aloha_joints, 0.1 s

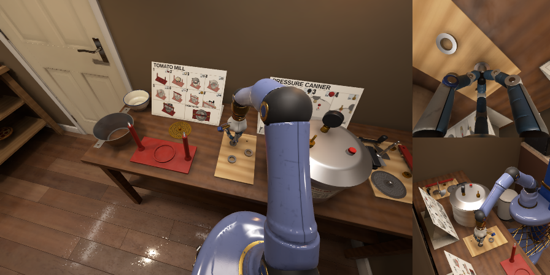R joints -15 43 2 87 -2 50 7, 568 149 68, 1 0 -100, 98 19 1, 11, tips 0 -11 147, 12 7 146, -13 9 148. Torso joints 475. Base. Camera 15 168 734, 62 14 -78, 22 -98 0
[-0.266, 0.747, 0.031, 1.515, -0.034, 0.876, 0.120, 0.08, 0.000, -0.011, 0.147, 0.012, 0.007, 0.146, -0.013, 0.009, 0.148, 0.475, 0.000, 0.000, 0.000]

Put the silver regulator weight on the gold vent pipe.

[-0.266, 0.720, 0.032, 1.507, -0.033, 0.911, 0.119, 0.00, 0.000, -0.003, 0.143, 0.003, 0.002, 0.142, -0.002, 0.000, 0.142, 0.475, 0.000, 0.000, 0.000]
